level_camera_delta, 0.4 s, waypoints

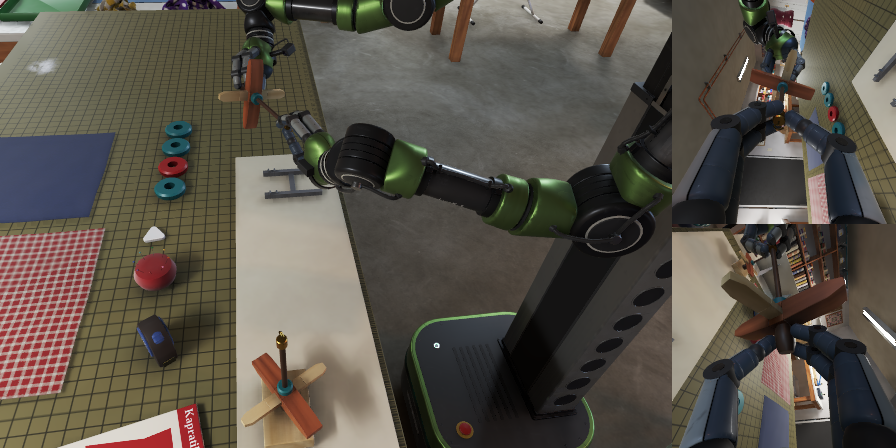R -161 479 877, -10 10 -99, -29 -95 -6, 13, tips 0 -16 145, 12 15 145, -12 13 146. L -66 475 730, -56 3 83, 2 100 -2, 0, tips 0 8 145, 12 -9 146, -12 -9 147. Base. Camera 712, 3 70 72, 100 -4 0

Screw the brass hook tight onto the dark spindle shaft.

R500500500500500500487t500516494i500488496m500489496 L499499499431504600499t500492496i500506498m500508497 B500500500
